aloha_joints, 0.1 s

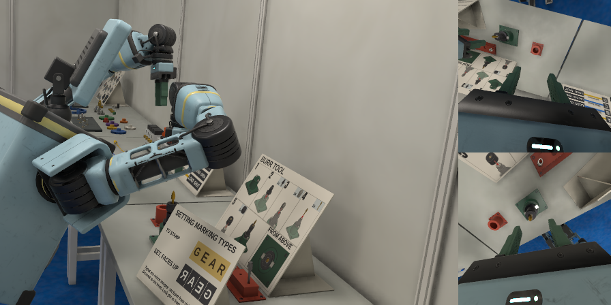R joints -33 141 92 111 117 -99 -67, 418 -153 244, 0 0 -100, -61 -79 0, 55. L joints 151 17 -79 65 -60 114 -138, 499 88 392, -5 -16 -99, 31 94 -17, 55. Torso joints 376. Camera -438 -1363 634, 63 74 -22, 77 -63 9
[2.639, 0.303, -1.377, 1.138, -1.048, 1.984, -2.404, 0.50, -0.570, 2.463, 1.598, 1.944, 2.050, -1.735, -1.172, 0.50, 0.376]

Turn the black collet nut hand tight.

[2.639, 0.303, -1.377, 1.137, -1.048, 1.985, -2.404, 0.50, -0.515, 2.394, 1.572, 1.942, 2.083, -1.764, -1.236, 0.50, 0.376]
